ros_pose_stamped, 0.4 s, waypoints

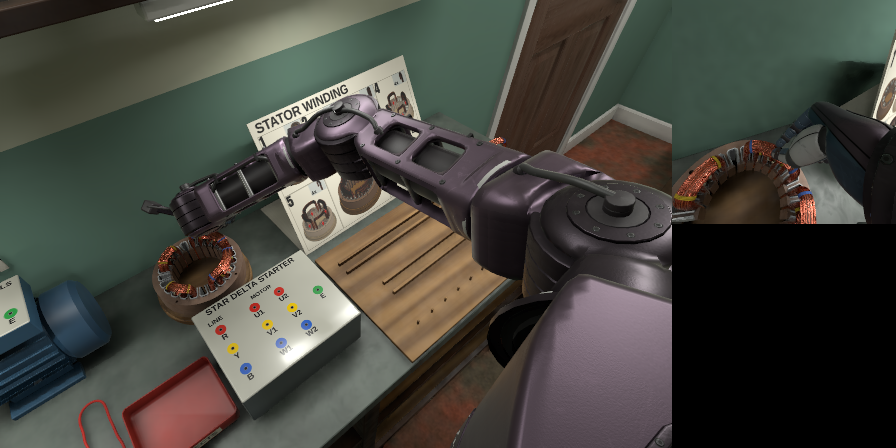R 635 -282 109, 37 9 -93, 23 -97 -1, 0, tips 13 32 105, 14 47 105, 6 37 63, -8 34 55, -18 33 50. Base. Camera 161 58 674, 32 -59 -74, -90 -43 -4
pose: {position: {x: 0.6346, y: -0.2818, z: 0.1090}, orientation: {x: -0.975, y: -0.114, z: -0.191, w: 0.026}}
gripper: {position: 0.0000}
thumb: {thumb_x: 0.0125, thumb_y: 0.0317, thumb_z: 0.1045}
index: {index_x: 0.0135, index_y: 0.0466, index_z: 0.1054}
middle: {middle_x: 0.0055, middle_y: 0.0366, middle_z: 0.0628}
ring: {ring_x: -0.0081, ring_y: 0.0336, ring_z: 0.0554}
little: {little_x: -0.0182, little_y: 0.0328, little_z: 0.0504}
base: {forward: 0.0000, left: 0.0000, turn_left: 0.000}

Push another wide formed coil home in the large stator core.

pose: {position: {x: 0.6346, y: -0.2813, z: 0.1034}, orientation: {x: -0.975, y: -0.114, z: -0.191, w: 0.026}}
thumb: {thumb_x: 0.0126, thumb_y: 0.0317, thumb_z: 0.1046}
index: {index_x: 0.0134, index_y: 0.0465, index_z: 0.1055}
middle: {middle_x: 0.0055, middle_y: 0.0366, middle_z: 0.0630}
ring: {ring_x: -0.0089, ring_y: 0.0336, ring_z: 0.0554}
little: {little_x: -0.0180, little_y: 0.0329, little_z: 0.0505}
